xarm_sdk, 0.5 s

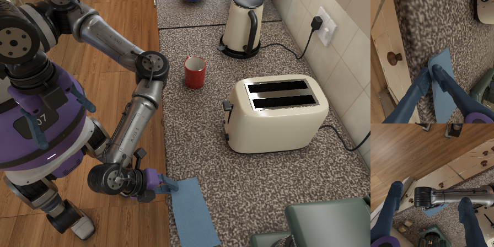R 413 14 308, 0 0 -100, 0 100 0, 100. L 580 122 23, 38 57 -73, 41 61 68, 2. Camera 794 -61 713, -39 45 -81, 77 64 -1
right.set_servo_cartesian([413.4, 13.6, 307.7, 180.0, 0.0, 180.0])
right.set_gripper_position(850)
left.set_servo_cartesian([579.5, 122.0, 23.5, 137.0, 0.1, 146.2])
left.set_gripper_position(20)

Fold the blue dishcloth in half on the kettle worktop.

right.set_servo_cartesian([413.5, 13.7, 307.6, 180.0, 0.0, 180.0])
left.set_servo_cartesian([579.6, 121.7, 23.3, 137.0, 0.1, 146.2])
left.set_gripper_position(1)
